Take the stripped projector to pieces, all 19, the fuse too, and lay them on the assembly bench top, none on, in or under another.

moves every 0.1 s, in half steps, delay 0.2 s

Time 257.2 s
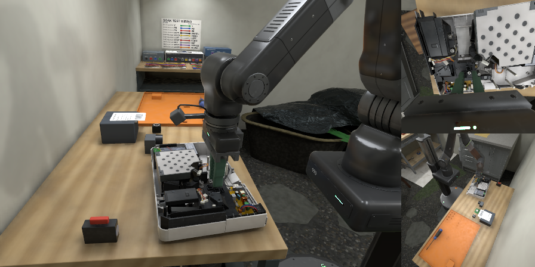C524 R511580362500600500477500597018e567448368

hold
hold
R502508502
R502518504
R502518504
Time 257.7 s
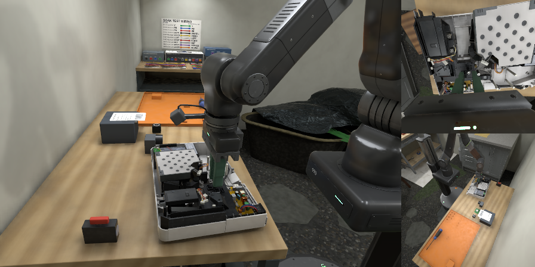C524 R511581362500600500477500597018e566448368

R500512502
R500506500
hold
hold
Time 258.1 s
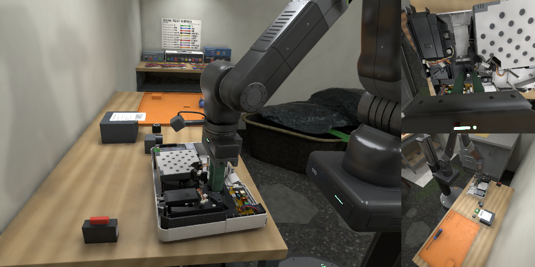C524 R511584363500600500477500597018e564450367

R502502500500500500497
hold
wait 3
R500502502500500500497
hold
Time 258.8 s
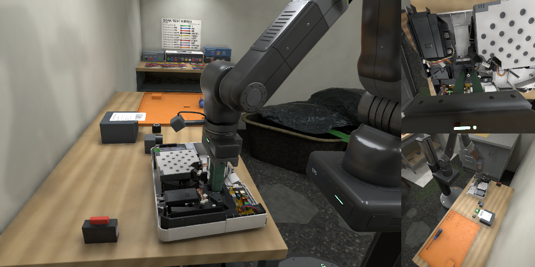C524 R511584363500600500477500597015e564450367

R502502502500500500497
hold
R502502500500500500497
hold
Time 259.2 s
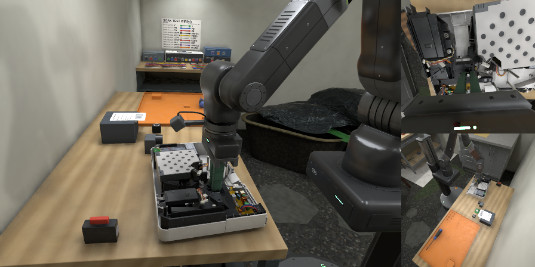C524 R511584363500600500477500597009e564450367

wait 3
R500498502
R500494502
R502490502
R502488502
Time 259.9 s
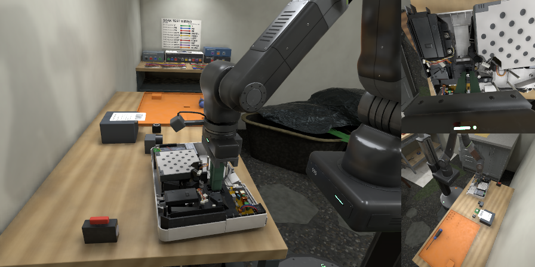C524 R511584363500600500477500597008e564450367

hold
hold
hold
R502484500
